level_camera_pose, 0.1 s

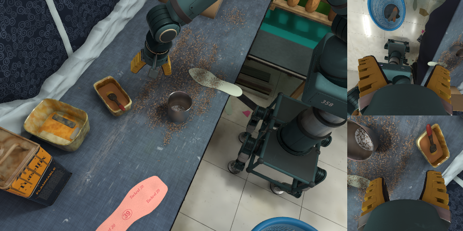R -27 587 486, -16 98 9, -98 -16 -9, 71. L 479 318 161, 0 100 0, -90 0 43, 87. Camera 747, 7 87 48, 100 -8 0
R493647372484598509402484491071 L620579290500600500410500543087

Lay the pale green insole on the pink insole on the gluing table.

R500647373487599510401486507070 L620580290500600500410500543087
